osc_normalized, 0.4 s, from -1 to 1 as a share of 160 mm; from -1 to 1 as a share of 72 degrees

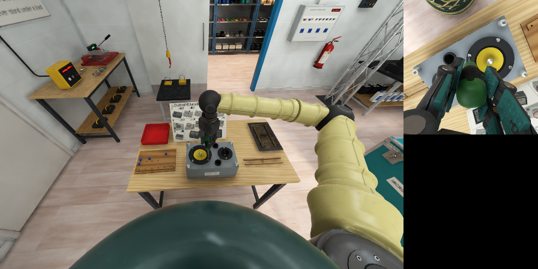R 548 -76 318, -1 -1 -100, 73 68 -1, 30. Base. Head -5 48. Camera 129 -8 840, 67 -6 -74, -9 -100 0

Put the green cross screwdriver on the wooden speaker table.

[0.242, -0.145, 0.057, 0.001, 0.001, -0.108, 1.00, 0.000, 0.000, 0.000, 0.000, 0.000]
